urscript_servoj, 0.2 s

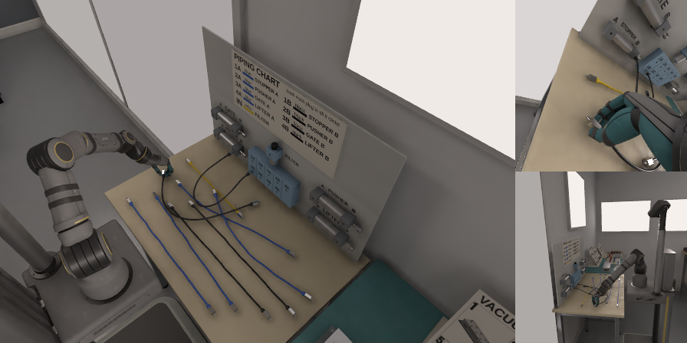R joints -81 46 -38 97 -12 42 97, 414 297 20, -4 4 -100, 82 -57 -5, 10, tips 13 29 104, 18 52 105, 4 51 105. Torso joints 569. Base. Camera 106 -616 1058, 43 49 -75, 76 -65 1
servoj([-1.4193, 0.7978, -0.6605, 1.6964, -0.2008, 0.7397, 1.6939])
rq_move(225)
set_thumb([0.013, 0.029, 0.104])
set_index([0.018, 0.052, 0.105])
set_middle([0.004, 0.051, 0.105])
set_torso([0.569])
set_base([0.000, 0.000, 0.0000])

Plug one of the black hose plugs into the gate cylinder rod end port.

servoj([-1.4255, 0.7758, -0.6681, 1.7005, -0.2064, 0.7554, 1.6871])
rq_move(255)
set_thumb([0.014, 0.043, 0.099])
set_index([0.017, 0.044, 0.102])
set_middle([0.004, 0.048, 0.104])
